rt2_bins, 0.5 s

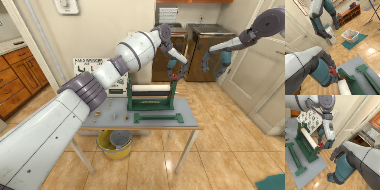R 724 -396 327, 0 -1 -100, 92 39 0, 48, tips 21 24 153, 34 93 155, 10 92 155. L 822 -250 249, 1 3 -100, 1 100 3, 23, tips 22 -35 153, 33 -78 155, 10 -78 154. Base. Head -4 38. Camera 220 -6 590, 79 -6 -62, -8 -100 0

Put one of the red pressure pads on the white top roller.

0 128 128 128 128 128 128 152 128 128 128 128 128 128 128 128 128 126 128 124 126 130 124 237 128 128 128 128 128 128 128 128 128 128 128 128 128 128
